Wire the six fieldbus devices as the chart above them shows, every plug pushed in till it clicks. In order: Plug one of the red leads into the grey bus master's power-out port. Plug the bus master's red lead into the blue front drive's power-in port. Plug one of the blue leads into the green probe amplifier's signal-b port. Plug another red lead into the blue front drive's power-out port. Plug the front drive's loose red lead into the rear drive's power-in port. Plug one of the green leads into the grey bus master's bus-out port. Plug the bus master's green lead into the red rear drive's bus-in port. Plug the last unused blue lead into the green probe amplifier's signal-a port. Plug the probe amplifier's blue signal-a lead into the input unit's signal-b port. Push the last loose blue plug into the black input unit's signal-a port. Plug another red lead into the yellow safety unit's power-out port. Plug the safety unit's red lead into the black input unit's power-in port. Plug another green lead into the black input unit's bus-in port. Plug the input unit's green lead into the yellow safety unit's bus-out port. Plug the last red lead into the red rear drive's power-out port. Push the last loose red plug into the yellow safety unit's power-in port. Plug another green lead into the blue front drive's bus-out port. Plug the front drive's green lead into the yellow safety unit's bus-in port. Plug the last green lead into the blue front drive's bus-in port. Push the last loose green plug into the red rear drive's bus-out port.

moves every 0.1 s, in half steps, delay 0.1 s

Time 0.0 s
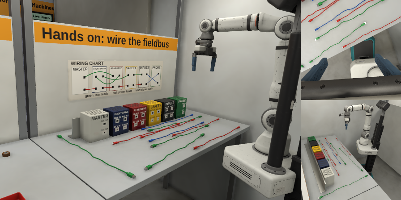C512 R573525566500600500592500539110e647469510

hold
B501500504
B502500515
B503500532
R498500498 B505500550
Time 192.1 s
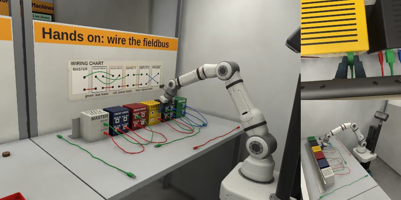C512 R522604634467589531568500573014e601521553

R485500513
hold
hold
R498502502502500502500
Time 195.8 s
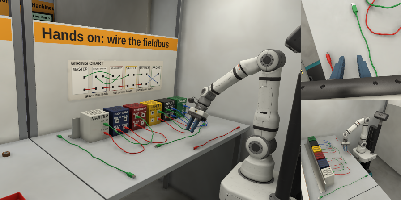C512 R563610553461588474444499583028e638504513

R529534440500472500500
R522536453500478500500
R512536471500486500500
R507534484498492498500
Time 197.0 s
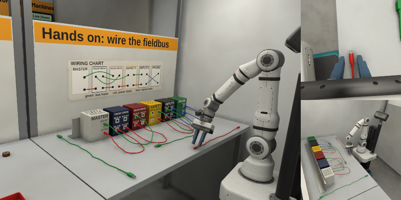C512 R569622539467588466428500569028e636504516

R498510500
R500510500
R500510500
R500510500
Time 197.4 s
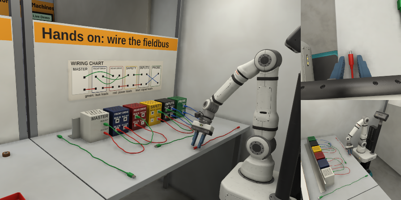C512 R568624539467588466428500569028e634504517

R500508500
R500506500
R500506500
R500500500
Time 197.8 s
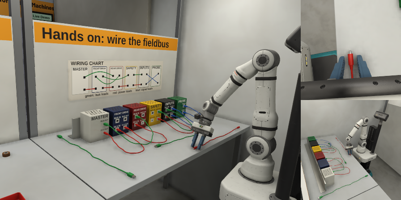C512 R568626539467588466428500569028e633504518

hold
hold
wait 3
R500500500500500500472
hold
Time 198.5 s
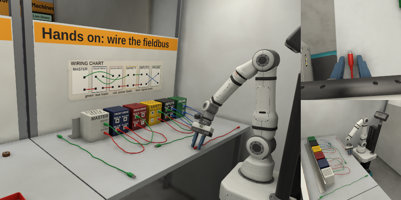C512 R568626539467588466428500569027e633504518

hold
hold
R500500500
hold
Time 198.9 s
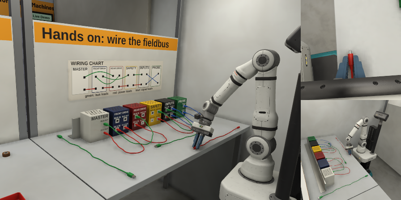C512 R568626539467588466428500569010e633504518

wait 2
R496480506500502500500
R487460513500506500500
R474448526500516500500
R459448537500526500500
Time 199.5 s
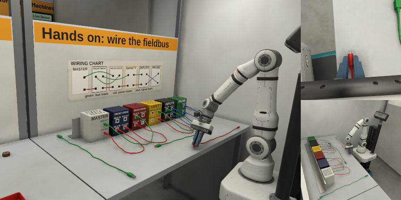C512 R566620541466588467430500572010e636504515

R450458546500532500500
R446472550500536500500
R446482550500536502500
R448488548500536502500
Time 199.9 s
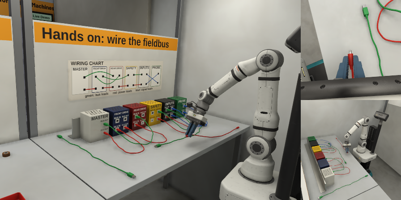C512 R555612552460588477450500587010e634504517

R450492546500538500500
R450494546500538500500
R453498545502536502500
R455498543502536502500
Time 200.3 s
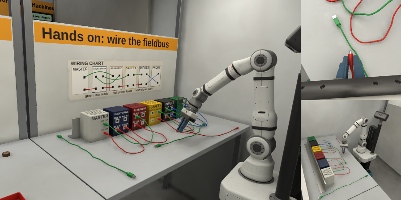C512 R544611562455588489476500597010e629505521

R455498541500536500500
R455500543500536500500
R455502543500536500500
R455500543500536500500
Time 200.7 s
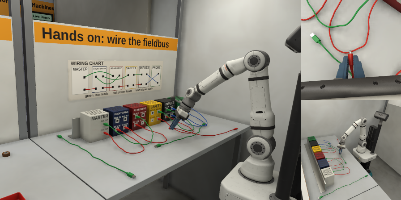C512 R534611571453588501504500600010e622506525

R455500543502538502500
R455504545502538502500
R453506545500536500500
R450506546500536500500
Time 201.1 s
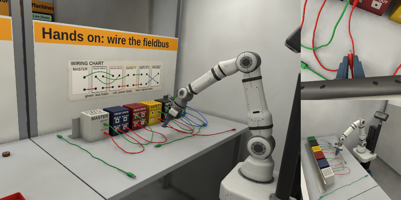C512 R524611581455588515531500595010e613509530

R448510548500538502500
R446514550500538502500
R446518552500534500500
R446522550500530500500
